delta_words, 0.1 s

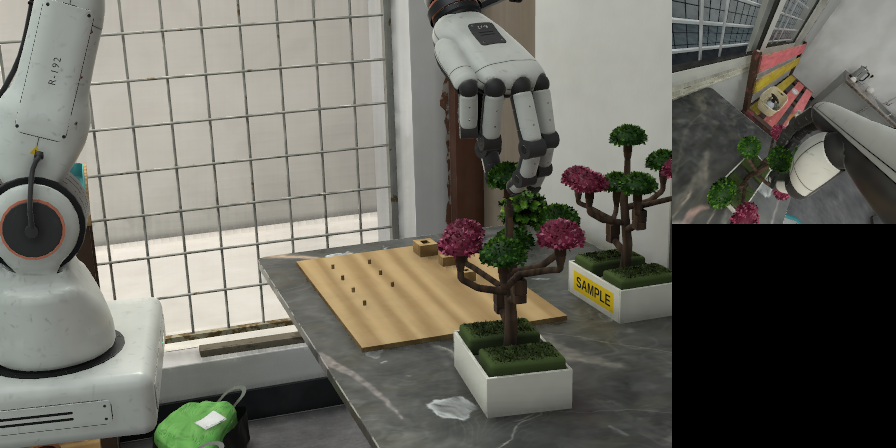R 194 262 1122, 1 100 2, 39 1 -92, 46, tips 21 32 177, 33 100 178, 9 99 178, -15 61 79, -31 59 72. Base. Camera 544, -1 27 96, 100 6 0

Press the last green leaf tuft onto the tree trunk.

R down 1 close 14t501516497i499493499m500492498r500500500l501500500 B500500500
